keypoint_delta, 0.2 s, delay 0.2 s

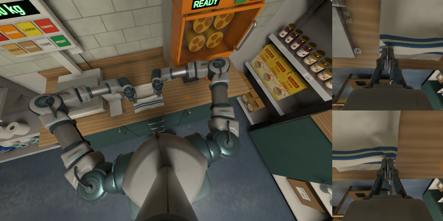R -54 742 412, -1 100 1, 96 1 26, 2. L -231 744 357, 0 100 0, 96 0 27, 2. Base. Head -16 69. Camera 808, 0 93 36, 100 0 0

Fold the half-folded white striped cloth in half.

R500501499505500501496500498 L500500499495501498504501501 B500500500
